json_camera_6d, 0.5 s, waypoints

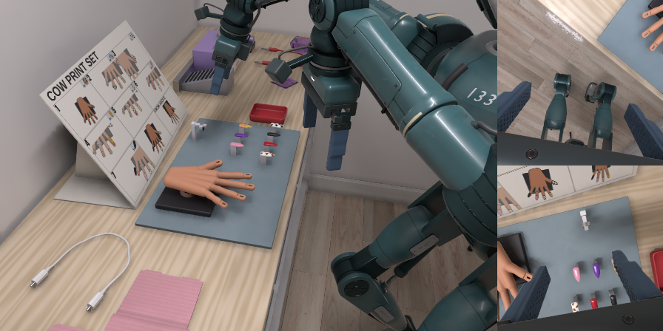R -66 -197 1050, -28 73 62, 22 -58 78, 74. L 113 -40 705, -1 80 60, -19 -59 78, 110. Base. Camera 666, 1 -80 -60
{"right": {"position": [-0.066, -0.197, 1.050], "rotation": [-0.935, -0.355, 0.002, 0.224, -0.583, 0.781], "gripper": 0.074}, "left": {"position": [0.113, -0.040, 0.705], "rotation": [-0.982, 0.105, -0.160, -0.191, -0.590, 0.784], "gripper": 0.110}, "base": [0.000, 0.000, 0.000]}

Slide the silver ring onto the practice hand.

{"right": {"position": [-0.087, -0.187, 1.082], "rotation": [-0.963, -0.257, 0.084, 0.224, -0.582, 0.782], "gripper": 0.070}, "left": {"position": [0.113, -0.040, 0.705], "rotation": [-0.982, 0.105, -0.160, -0.191, -0.590, 0.784], "gripper": 0.110}, "base": [0.000, 0.000, 0.000]}
